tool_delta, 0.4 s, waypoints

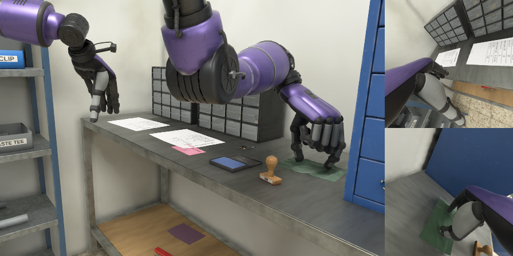R 390 293 893, -1 100 0, 69 1 -72, 40, tips 27 36 217, 27 129 219, 11 76 129, -17 71 115, -37 69 104. L -347 200 1160, 0 100 0, -11 0 -99, 168, tips 26 19 216, 37 -182 218, 7 -183 219, -22 -184 213, -49 -181 180. Camera 1207, 0 22 98, 100 -1 0

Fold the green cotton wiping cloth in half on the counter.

R501500505500501501499t500499500i500500501m500500501r500500501l500500501 L500500500
